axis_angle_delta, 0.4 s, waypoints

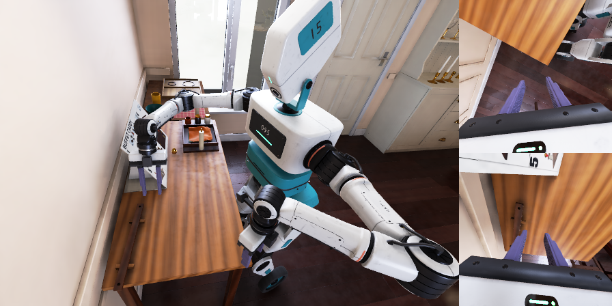R 551 -120 138, 11 34 -93, -95 30 0, 45. L 340 280 178, 0 0 -100, -94 -33 0, 55. Base. Camera 601 499 837, -41 -65 -64, -88 47 9

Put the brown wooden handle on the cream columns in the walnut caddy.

right position: 11.6 10.4 -1.8; rotation: 0.77 -0.26 -0.58 9.2
left position: 0.0 0.0 0.0; rotation: -0.85 0.53 0.02 0.1
base: 0.0 0.0 0.0
